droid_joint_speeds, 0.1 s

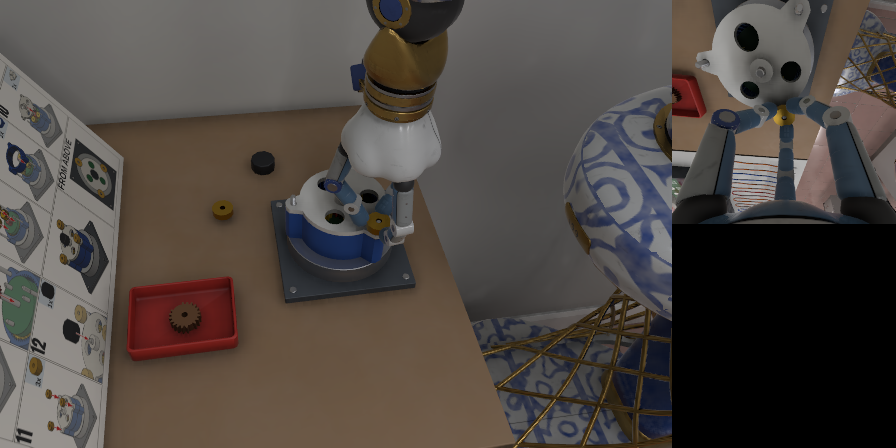R joints -43 39 -51 124 50 41 159, 435 2 98, 0 1 -100, -93 38 0, 20, tips 0 -18 146, 18 1 146, -14 12 147. Torso joints 572. Base. Camera 568 404 565, -14 -64 -75, -99 16 5

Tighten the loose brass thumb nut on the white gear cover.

[0.20, -0.14, 0.06, -0.27, -0.44, 0.19, -0.72, 0.85, 0.000, -0.010, 0.006, 0.011, 0.001, 0.001, 0.000, 0.000, 0.000, -0.001, 0.000, 0.000, 0.00]
